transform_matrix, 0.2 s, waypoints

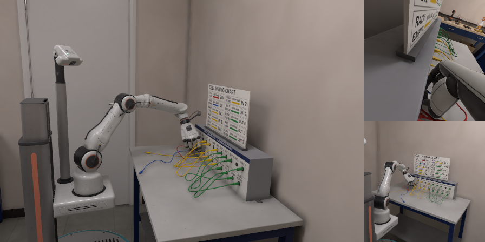R 734 75 49, 32 3 -95, -17 -98 -9, 0, tips 22 53 155, 26 78 158, 9 64 89, -14 62 79, -32 60 72. Base. Camera 16 -1390 573, 37 91 -20, 93 -37 4
matrix: 0.932 -0.166 0.322 0.734 -0.187 -0.982 0.035 0.075 0.311 -0.092 -0.946 0.049; gripper: 0.000; thumb: 0.022 0.053 0.155; index: 0.026 0.078 0.158; middle: 0.009 0.064 0.089; ring: -0.014 0.062 0.079; little: -0.032 0.060 0.072
base: 0.000 0.000 0.000

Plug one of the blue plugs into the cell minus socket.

matrix: 0.933 -0.164 0.322 0.741 -0.184 -0.982 0.034 0.077 0.310 -0.091 -0.946 0.049; thumb: 0.028 0.076 0.142; index: 0.031 0.055 0.144; middle: 0.009 0.064 0.088; little: -0.032 0.060 0.071
